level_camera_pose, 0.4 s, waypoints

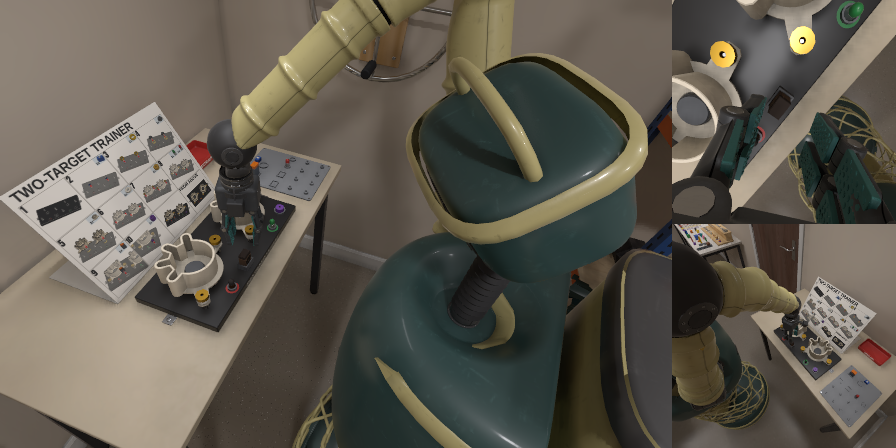R -153 596 553, 0 100 0, 100 0 3, 45. Base. Camera 737, 7 70 71, 100 -9 0
R462649388500600500600500503045 B500500500

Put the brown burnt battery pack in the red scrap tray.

R460654388500600500595499469042
